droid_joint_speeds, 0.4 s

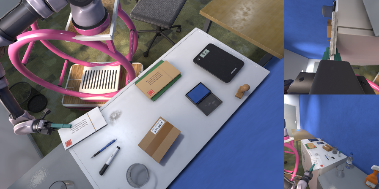R joints 148 95 33 73 -6 101 -87, 112 -583 7, 100 -2 0, 0 0 -100, 13. Camera 543 -743 746, -10 41 -91, 100 4 -9

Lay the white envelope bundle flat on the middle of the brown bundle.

[0.04, -0.06, 0.05, 0.09, 0.00, -0.05, 0.06, 0.99]
